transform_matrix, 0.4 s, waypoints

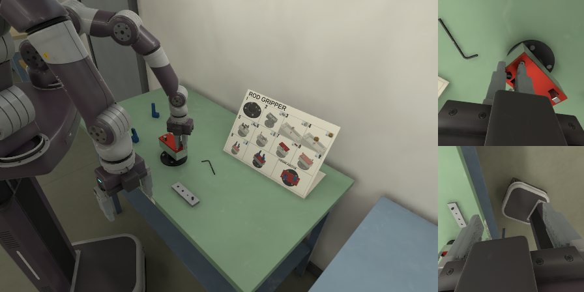R 308 -339 1085, 0 0 -100, -84 -54 0, 94. L 480 89 906, 0 0 -100, -90 43 0, 18. Base. Camera 401 -806 1602, 20 76 -62, 97 -23 3
right matrix: 0.542 -0.840 -0.003 0.308 -0.840 -0.542 0.002 -0.339 -0.004 0.002 -1.000 1.085; gripper: 0.094
left matrix: -0.427 -0.904 0.002 0.480 -0.904 0.427 0.002 0.089 -0.003 -0.001 -1.000 0.906; gripper: 0.018
base: 0.000 0.000 0.000

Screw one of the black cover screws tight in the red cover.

right matrix: 0.542 -0.840 -0.002 0.308 -0.840 -0.542 0.002 -0.339 -0.003 0.001 -1.000 1.086
left matrix: 0.406 -0.914 0.000 0.488 -0.914 -0.406 -0.002 0.088 0.001 0.001 -1.000 0.906; gripper: 0.023
